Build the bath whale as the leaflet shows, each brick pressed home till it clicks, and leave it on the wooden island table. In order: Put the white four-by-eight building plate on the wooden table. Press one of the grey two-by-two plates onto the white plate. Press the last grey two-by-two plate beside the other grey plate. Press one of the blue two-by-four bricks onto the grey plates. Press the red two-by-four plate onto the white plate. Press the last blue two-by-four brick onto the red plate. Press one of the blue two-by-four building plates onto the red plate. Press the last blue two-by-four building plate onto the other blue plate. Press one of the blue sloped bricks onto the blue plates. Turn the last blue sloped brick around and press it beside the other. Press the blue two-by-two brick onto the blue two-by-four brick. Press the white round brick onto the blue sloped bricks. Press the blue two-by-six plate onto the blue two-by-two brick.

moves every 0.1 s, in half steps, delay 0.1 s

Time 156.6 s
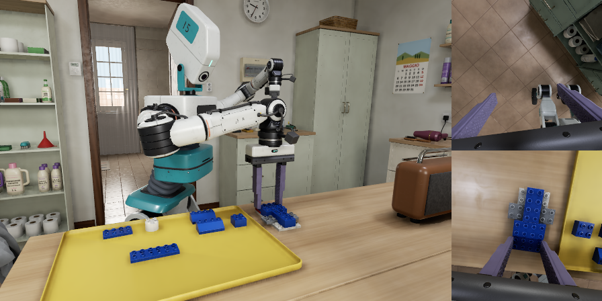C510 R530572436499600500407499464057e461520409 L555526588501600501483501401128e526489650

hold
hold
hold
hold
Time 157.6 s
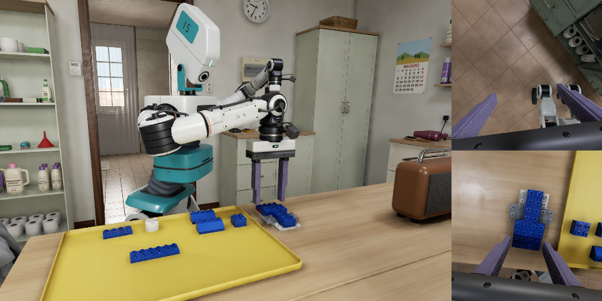C510 R530568436499600500407499464068e462519409 L555526588501600501483501401128e526489650

R470454489
R448470482
R435488477500498500500
R431500475
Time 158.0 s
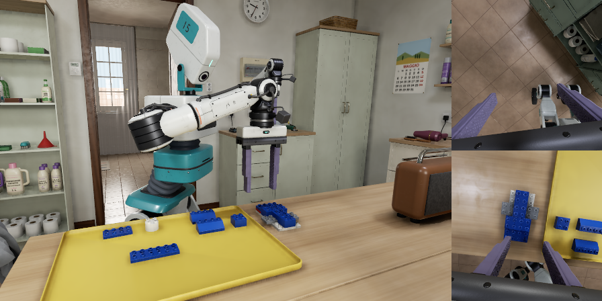C510 R523559434500600500407500464068e456516408 L555526588501600501483501401128e526489650

R431502475501498502500
R431502475
R430500473
R428500472500498503500
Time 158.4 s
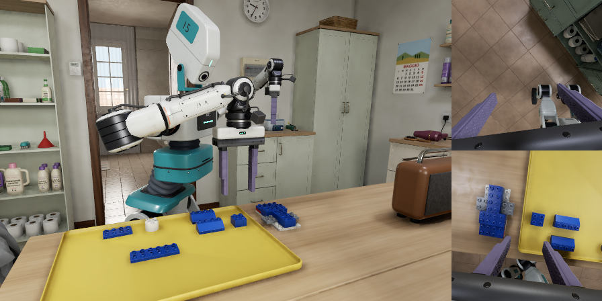C510 R506559427500600500407500463068e439516406 L555526588501600501483501401128e526489650

R428500472
R430498473501498502500
R431498472500498500500
R430500470500498500500
